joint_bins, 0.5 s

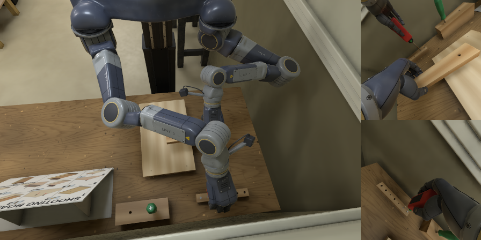R joints -18 83 -56 44 36 -81 38, 617 149 201, -3 -2 -100, 97 26 -3, 35, tips 15 20 124, 22 71 126, 4 70 126, -12 69 122, -28 65 110. L joints 56 75 -90 135 43 -91 73, 385 157 132, 0 0 -100, -100 0 0, 33, tips 14 -22 124, 20 -70 125, 3 -70 125, -13 -70 122, -27 -66 109. Torso joints 600. Base. Camera 669 5 819, -46 7 -89, 11 99 2

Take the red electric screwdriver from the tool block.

127 144 127 123 138 119 124 54 128 128 128 128 128 128 128 128 128 128 128 128 128 128 128 128 129 129 129 129 127 128 49 127 128 128 128 128 128 128 128 128 128 129 127 128 128 128 127 128 128 128
